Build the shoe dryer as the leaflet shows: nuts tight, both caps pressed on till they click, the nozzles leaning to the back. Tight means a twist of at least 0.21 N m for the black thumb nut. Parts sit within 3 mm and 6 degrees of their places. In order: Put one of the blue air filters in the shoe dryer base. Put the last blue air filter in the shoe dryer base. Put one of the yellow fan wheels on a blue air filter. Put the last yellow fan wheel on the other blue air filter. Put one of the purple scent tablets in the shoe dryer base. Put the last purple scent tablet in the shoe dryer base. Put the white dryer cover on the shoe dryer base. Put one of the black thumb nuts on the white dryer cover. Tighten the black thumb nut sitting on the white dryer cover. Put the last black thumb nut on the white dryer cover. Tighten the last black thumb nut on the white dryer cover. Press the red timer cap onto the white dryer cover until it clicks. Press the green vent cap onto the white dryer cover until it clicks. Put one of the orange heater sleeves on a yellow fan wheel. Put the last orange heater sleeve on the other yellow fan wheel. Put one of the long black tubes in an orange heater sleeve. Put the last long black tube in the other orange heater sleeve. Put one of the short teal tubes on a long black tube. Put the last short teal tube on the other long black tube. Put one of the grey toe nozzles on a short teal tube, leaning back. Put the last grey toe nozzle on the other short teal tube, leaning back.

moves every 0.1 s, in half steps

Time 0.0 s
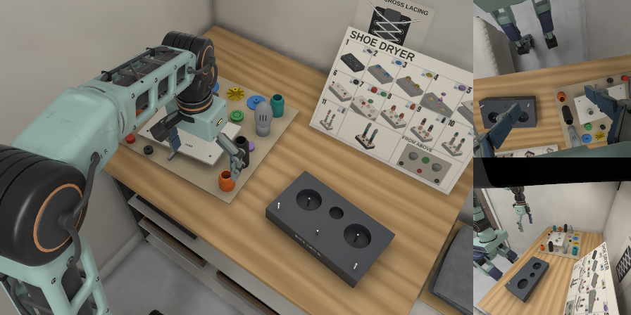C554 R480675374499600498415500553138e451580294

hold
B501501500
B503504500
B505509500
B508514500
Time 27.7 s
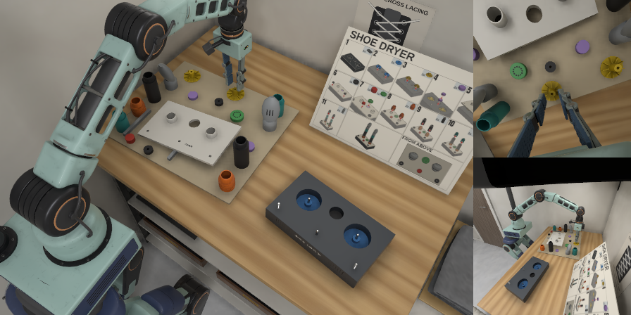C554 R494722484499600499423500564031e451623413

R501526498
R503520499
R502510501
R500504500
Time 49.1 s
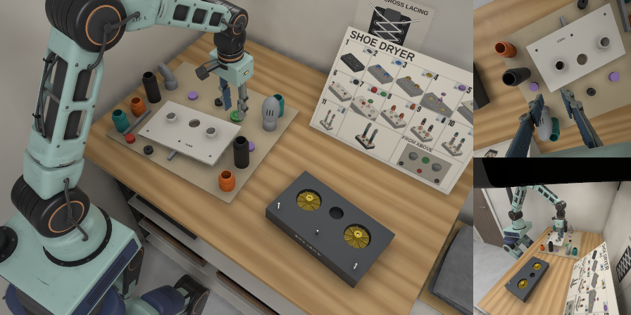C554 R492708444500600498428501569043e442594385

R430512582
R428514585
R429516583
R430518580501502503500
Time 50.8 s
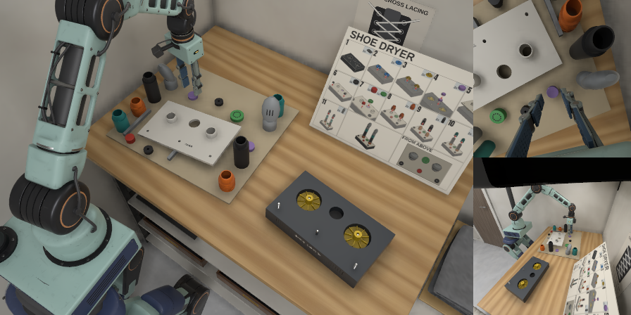C554 R460723482498600499428500570043e434609410

R499524502
R499528502
R499526502501502498500
R500520500
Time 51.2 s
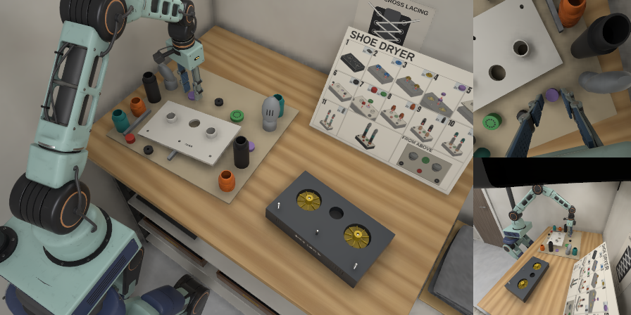C554 R460729482499600499429500570043e434611412

R500510500500500500500
hold
hold
R500500500500500500478
hold
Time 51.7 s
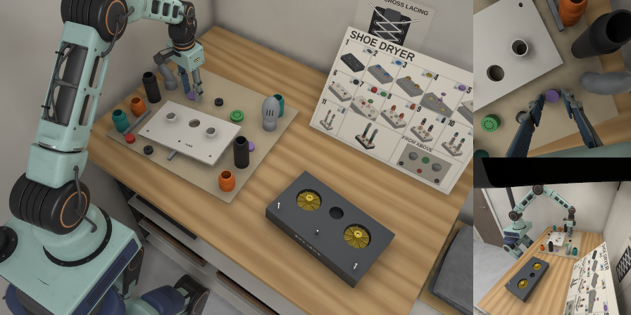C554 R460730482499600499429500570043e434612413

hold
hold
hold
hold
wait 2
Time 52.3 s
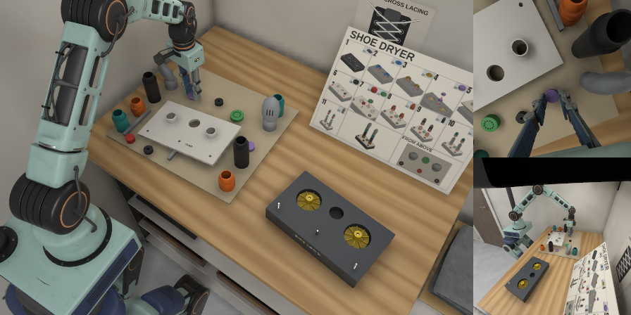C554 R460730482499600499429500570029e434612413

R500484500
R504464495
R520448479
R541444461
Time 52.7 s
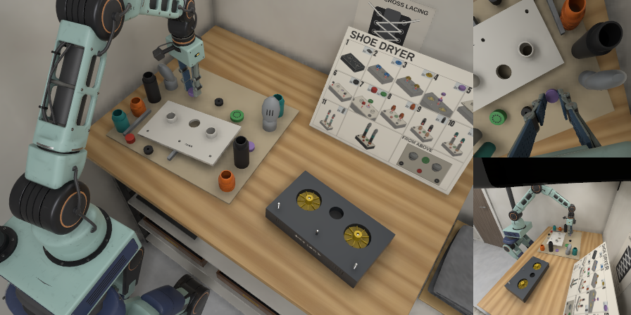C554 R461723480499600499429500570029e434608409

R559450446
R569460435
R575466429
R577472425
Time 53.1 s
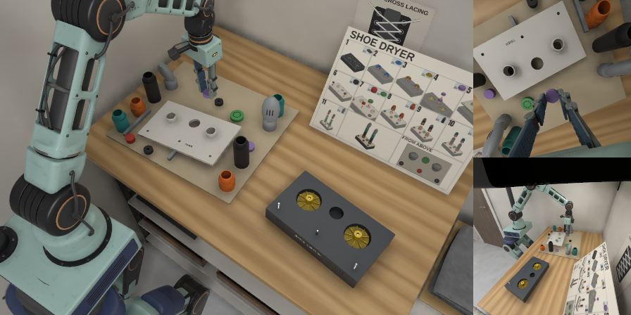C554 R476713466499600499429500570029e438601399

R576478420
R575484418
R573490417
R568496418
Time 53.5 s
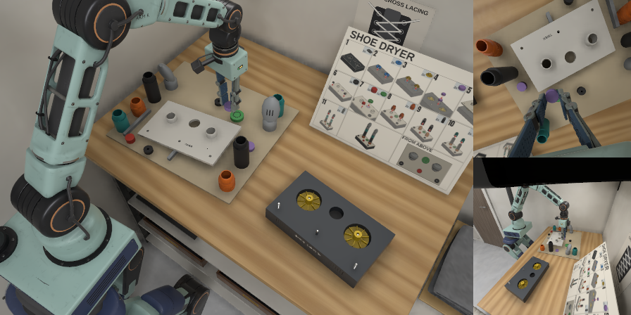C554 R492709448499600499429500570029e443596389

R568498418
R570500418
R570500418
R568500418
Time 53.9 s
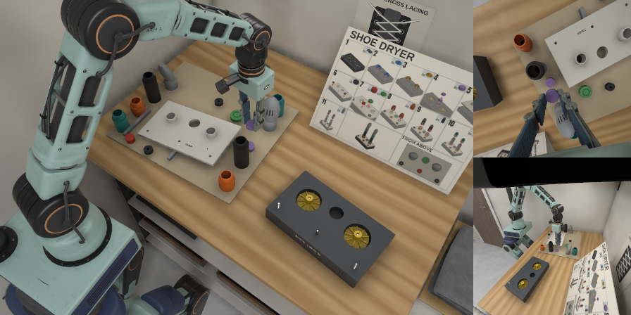C554 R507709430499600499429500570029e448595382

R567502415
R565504415
R565504415
R569502416
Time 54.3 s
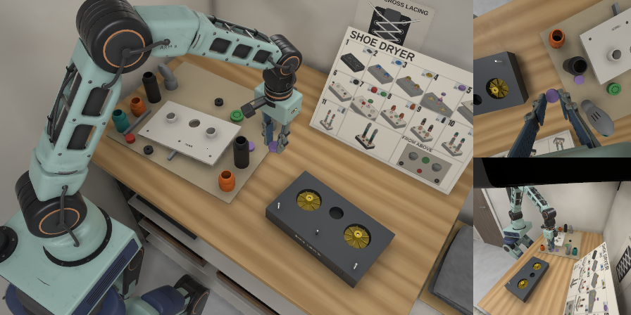C554 R522710411499600499429500570029e455596375

R568504418
R567508417
R569508416499502497500
R570508418e542524464
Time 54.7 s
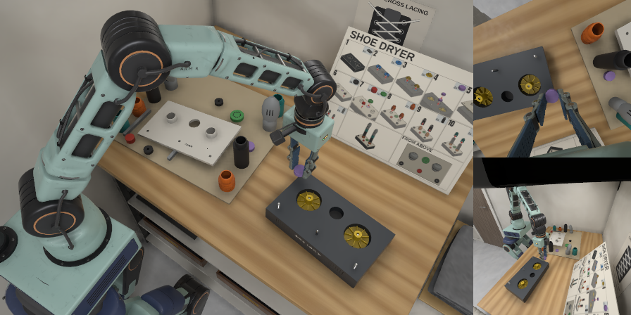C554 R537711392499600499429500570029e463600369

R570510418e545528462
R568514418e545532469
R558516429
R545518444
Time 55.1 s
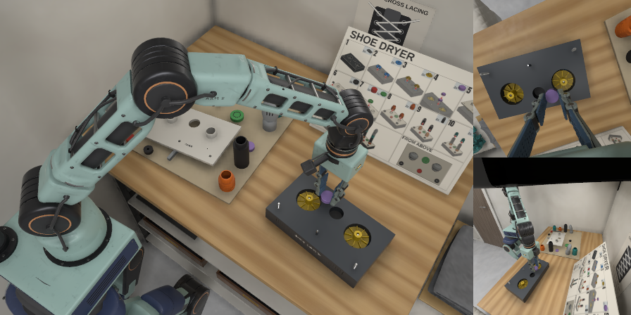C554 R551714375499600499429500571029e473607361

R529518466
R516518484
R508510494
hold
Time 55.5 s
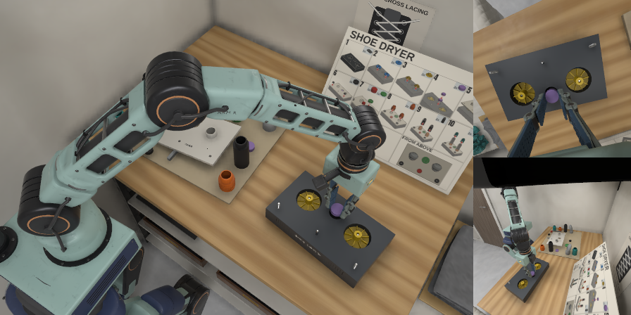C554 R555717370499600499429500571029e476611359

hold
hold
R497504501
R497508501501500503500
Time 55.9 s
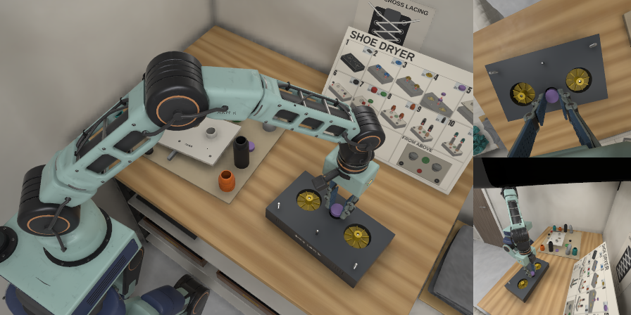C554 R555718370500600498429501571029e476611359

R499510502
R502510501
R502508501
R500508500
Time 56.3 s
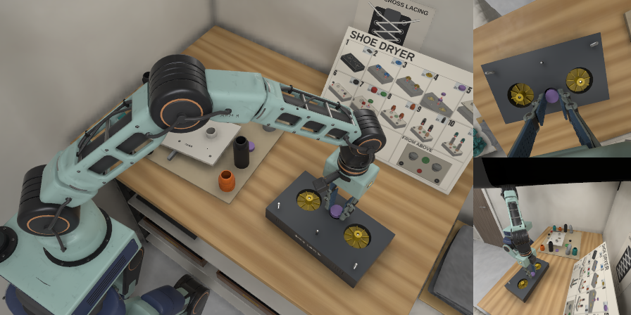C554 R555720370498600499429500571029e477612359

R500506500
hold
hold
R500500500500500500515
R500500500500500500510
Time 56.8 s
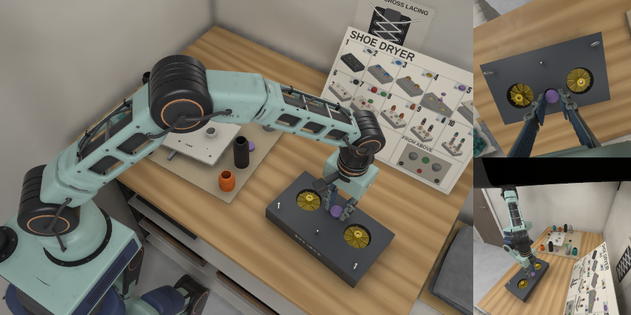C554 R555721370498600499429500571031e477612359

hold
hold
R500498500
R499486502
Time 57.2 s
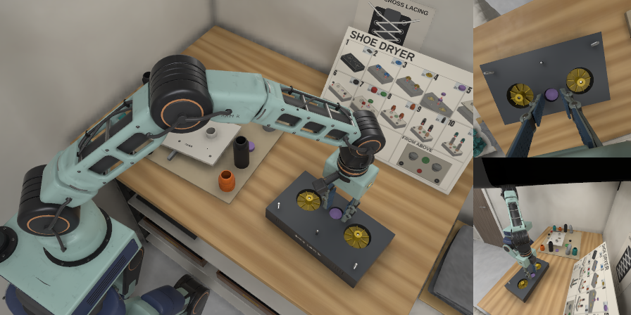C554 R555720370498600499429500571039e477612359

R496472505500500500504
R483466518
R469470536500502500500
R451480557500504500500
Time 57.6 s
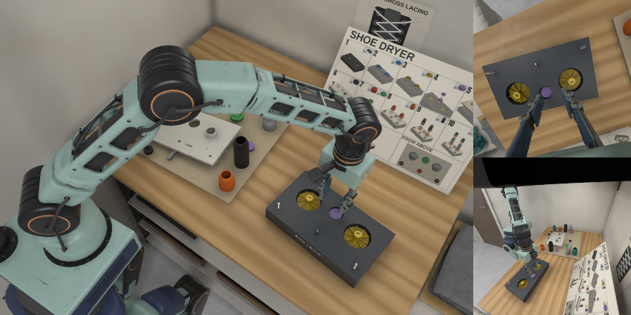C554 R552714374499600499430500571043e473608361

R438488570500504500500
R432494574500506500500
R432496574500508500500
R434500575499508502500
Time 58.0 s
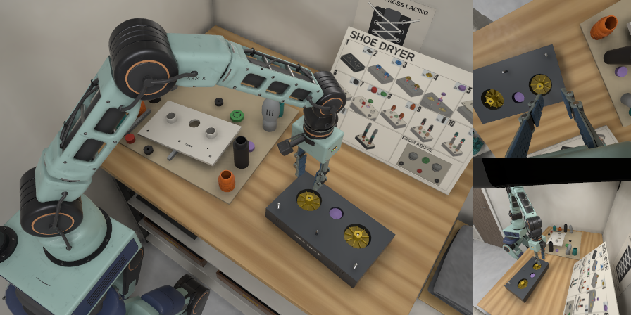C554 R538712390500600499433500574043e464600367

R431502578499508502500
R433502576500506500500
R434502575500506500500
R433506576501508503500
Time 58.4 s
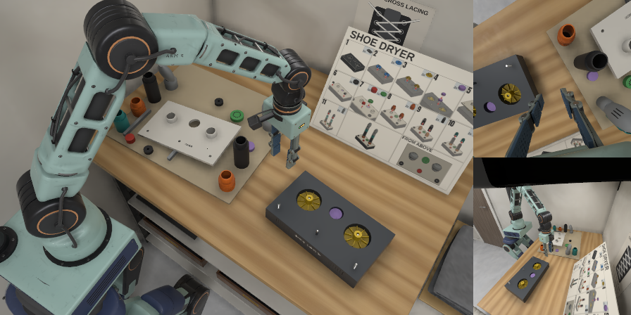C554 R523713407500600498437501578043e455597374

R434510575501508503500
R435516573500506500500
R438522570500506500500
R451526555502506501500
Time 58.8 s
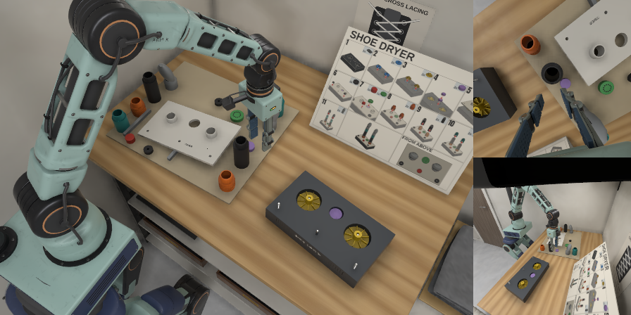C554 R509716423499600498442501581043e450596381

R465530541502506501500
R480528523
R490522511
hold
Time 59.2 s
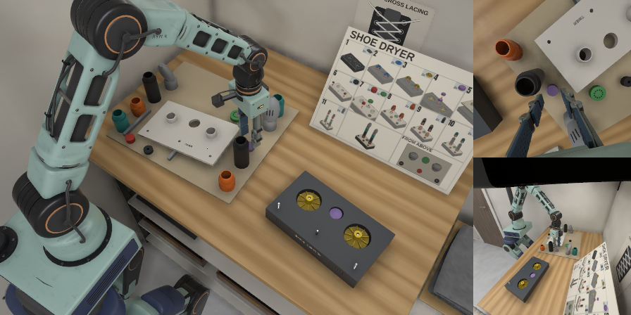C554 R504722429499600499444500583043e450598385

hold
hold
R501512498499502502500
R499524497
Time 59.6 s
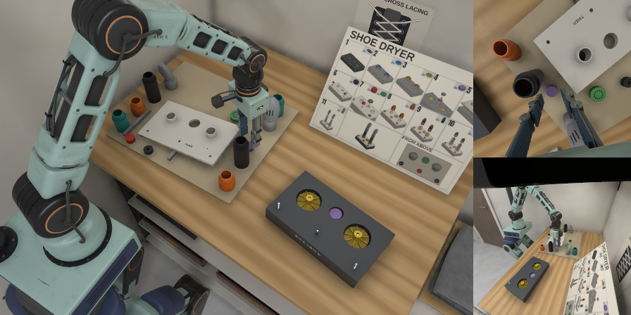C554 R504723429498600499444500583043e450599386

R500530500
R500528500
R498524499
R498514499
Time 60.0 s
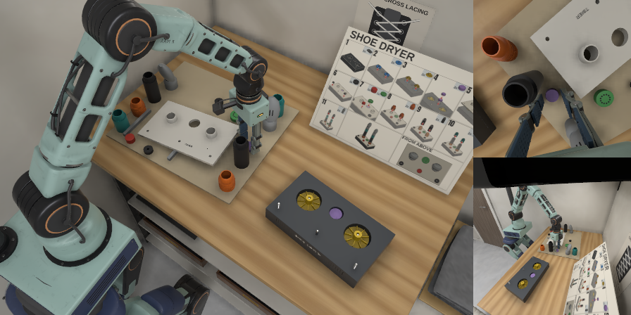C554 R504729429498600499445500583043e453601388

R498506499
R500502500
hold
R500500500500500500478
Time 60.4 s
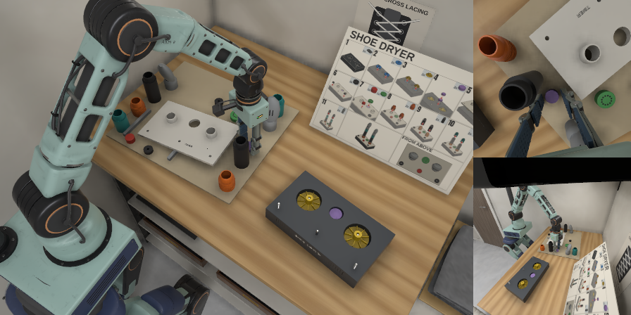C554 R503730429498600499445500583043e453602388

hold
hold
hold
hold
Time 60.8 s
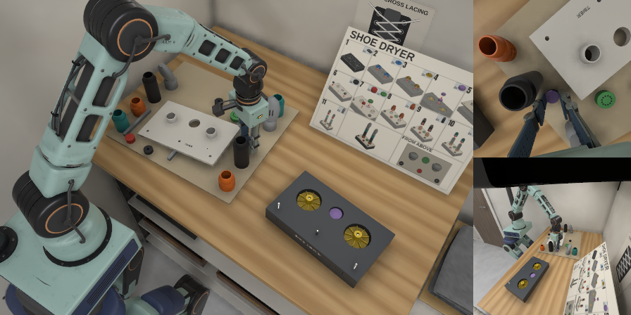C554 R503730429498600499445500583030e453602388

hold
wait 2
R500482500
R505464498
R524448487
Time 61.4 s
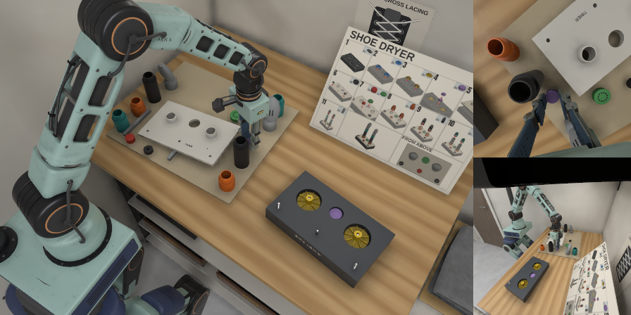C554 R504725429498600499444500583030e451600387

R545442475
R567448466
R580460458
R583472450500502500500
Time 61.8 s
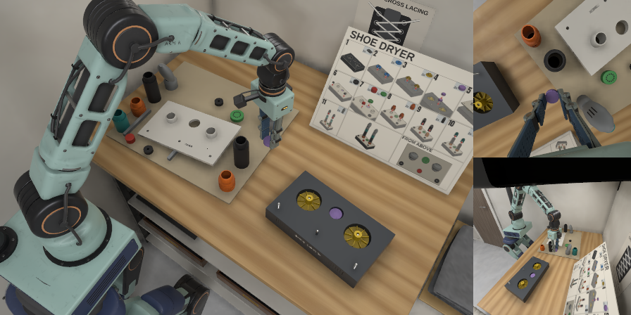C554 R519714420498600499445500583030e455599381

R582476441
R577480431
R573484424
R571488417501502498500
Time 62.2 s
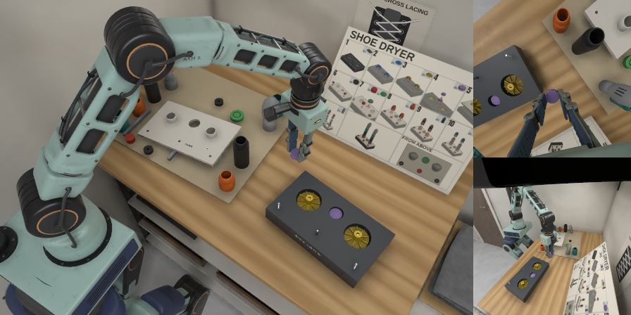C554 R536710405498600499445500584030e462602375

R566492413
R558498410498502499500
R555504409
R550512409
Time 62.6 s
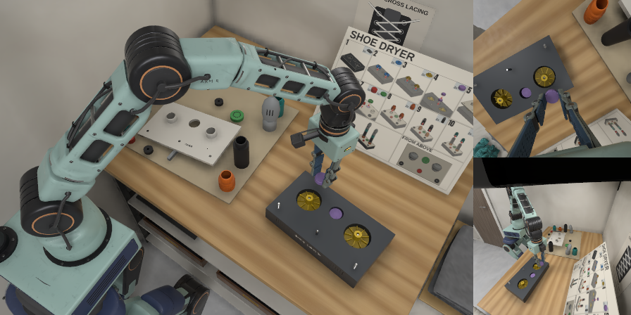C554 R548710385498600499446500584030e469605368

R546518414501502498500
R535526430
R524530449
R515528469
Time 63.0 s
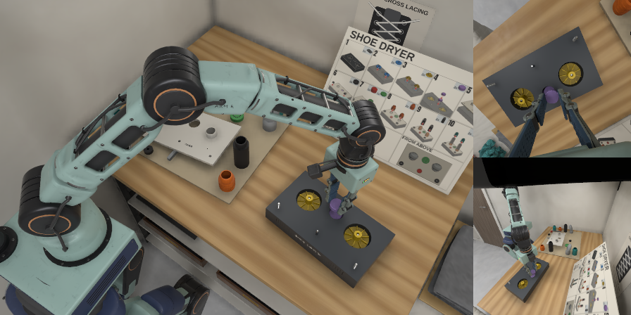C554 R555716370499600499447500585030e475610362

R507520486
R501512496
hold
hold
hold
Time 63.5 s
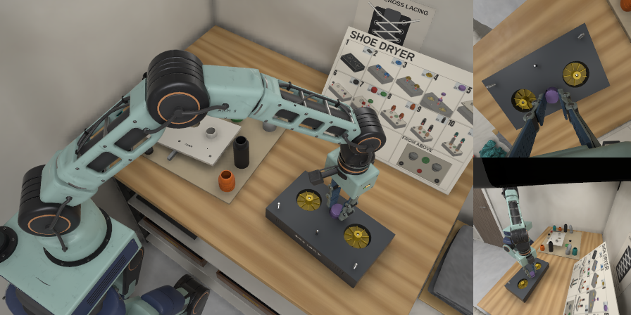C554 R556718369499600499447500585030e476611361

R500502500
R498506499499502502500
R500508500
R502508501500500500500
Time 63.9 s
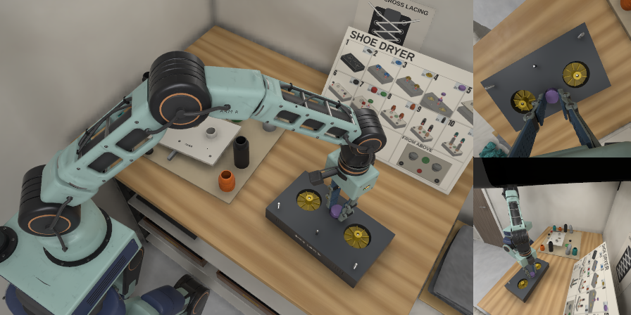C554 R556719369498600499448500585030e477612361

R499508502
R499506502
hold
R500502500
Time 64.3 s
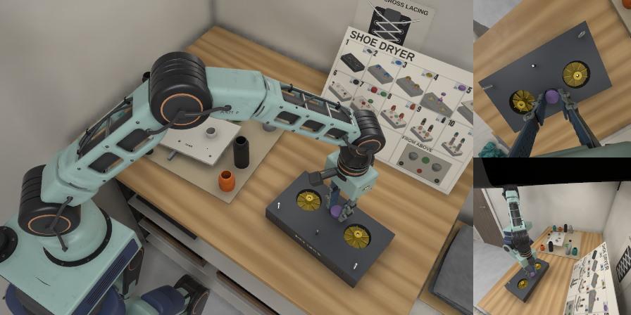C554 R556720370498600499448500585030e477612361

hold
hold
R500500500500500500515
R500500500500500500510
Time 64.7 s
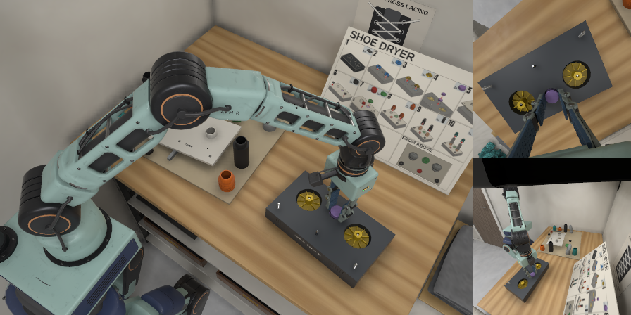C554 R556721370498600499448500585035e477612361

hold
hold
R500496500
R500482500
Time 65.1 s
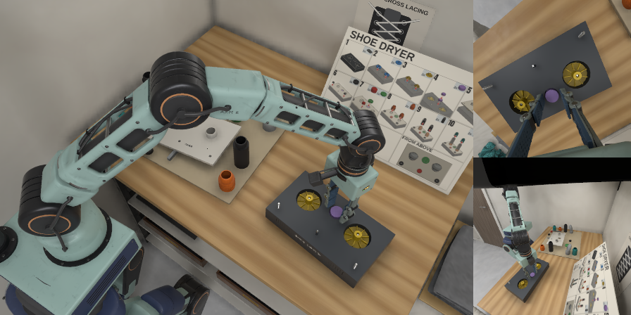C554 R556720370498600499448500585040e477612361

R496464505500500500508
R480446521500498500500
R461438539498496499500
R442446558498492499500
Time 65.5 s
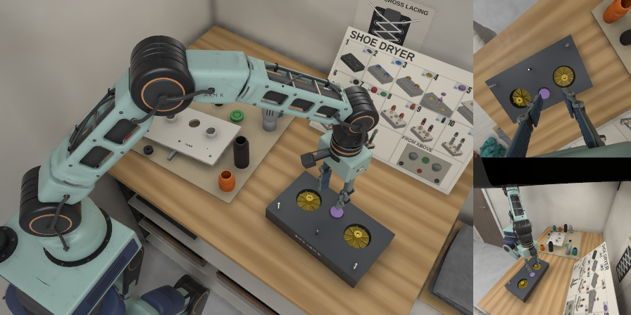C554 R550708376499600498446501584048e471606363

R431460571498490499500
R428472573498488499500
R427478572498486499500
R422482566498486499500
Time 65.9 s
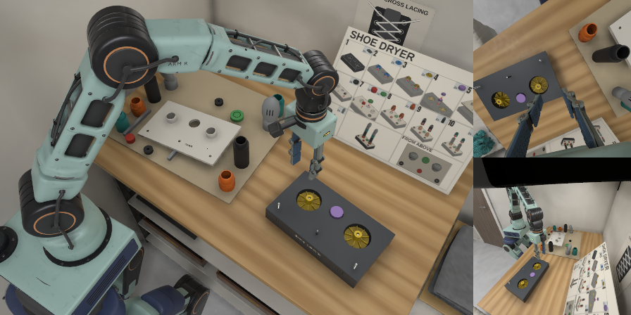C554 R534702392501600497438503578048e458596368

R415486564497486501500
R413488561498488499500
R413492561498488499500
R413492561498486499500
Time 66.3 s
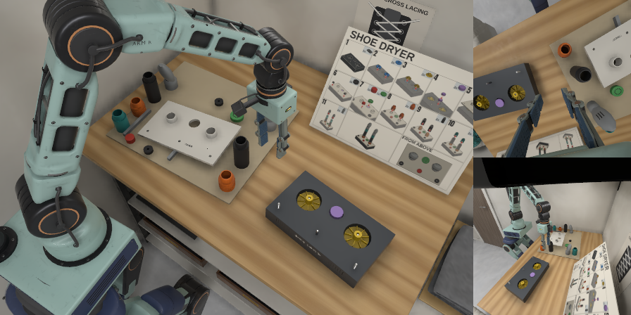C554 R517700404503600496431505573048e446590370

R411494560499486502500
R409496562499486502500
R409500562498486499500
R412510565498488499500
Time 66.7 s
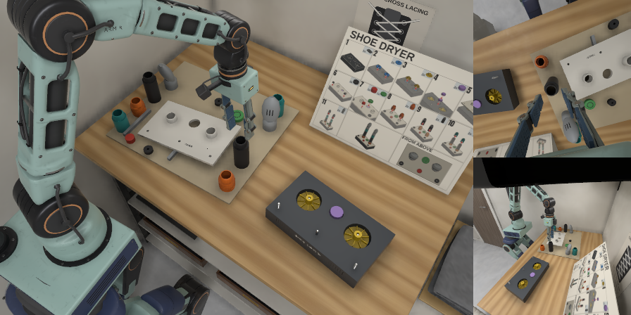C554 R495700420504600495423507564048e436586371

R416520566498488499500
R424530567498486499500
R433536566500486500500
R448544552500488500500
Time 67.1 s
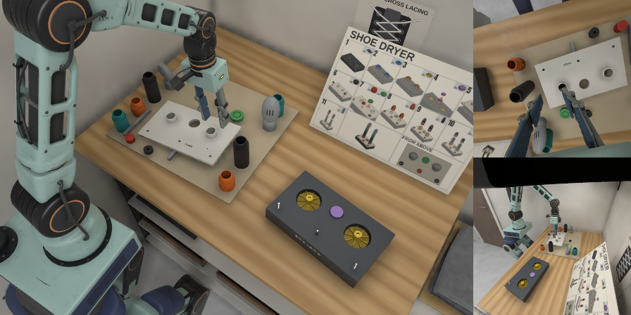C554 R479707434506600494417508556048e432587377

R465548534501490498500
R481540519500494500500
R491526508500496500500
R499514502
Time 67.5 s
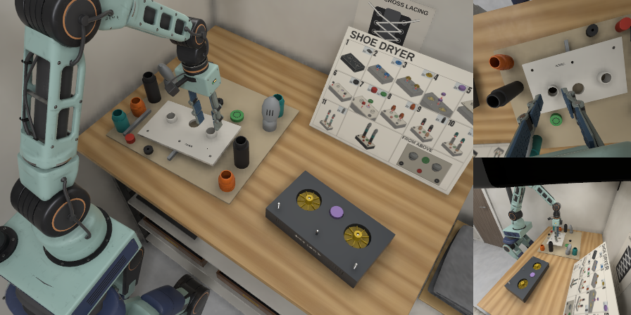C554 R475714438507600493415509552048e434590383

R500504500
hold
hold
R500514500
R503528499
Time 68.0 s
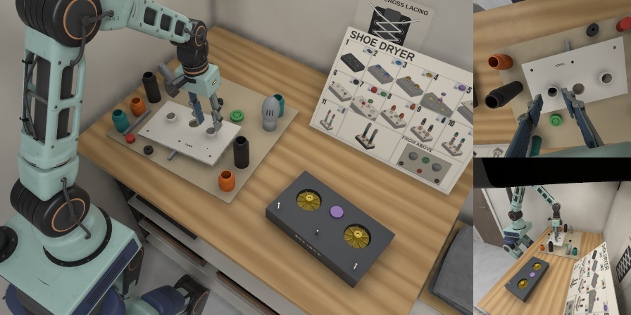C554 R475715438507600494415509552048e434590384

R504540499
R504542499
R503532499
R500520500
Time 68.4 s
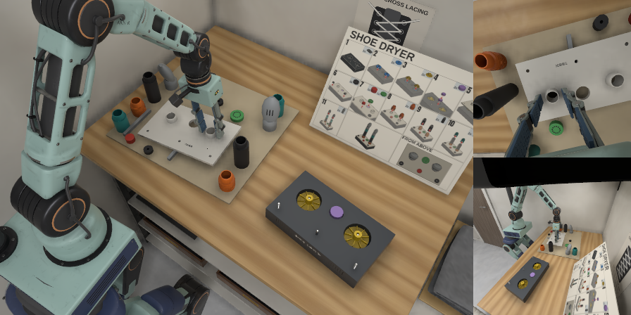C554 R476724438507600494415509552048e437593388

R500508500
hold
hold
R500500500500500500473
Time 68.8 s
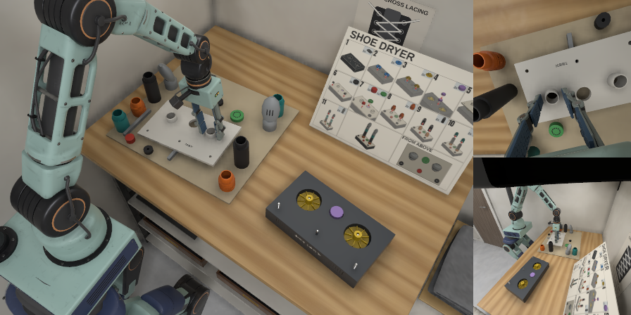C554 R476725438507600494415509552048e438594388

hold
hold
hold
hold
